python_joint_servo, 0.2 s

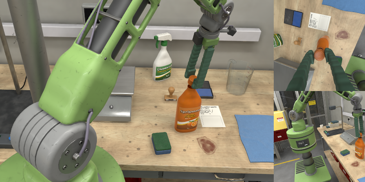R joints -51 42 85 13 48 -160, 445 553 276, -8 18 -98, 38 -91 -19, 38. Torso joints 222. Camera 237 -410 950, -1 79 -61, 100 2 1
arm.servo_j([-0.895, 0.732, 1.490, 0.229, 0.843, -2.789])
arm.gripper.move(0.038)
torso.move(0.222)

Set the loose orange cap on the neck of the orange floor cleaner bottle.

arm.servo_j([-0.894, 0.737, 1.496, 0.242, 0.826, -2.802])
arm.gripper.move(0.028)
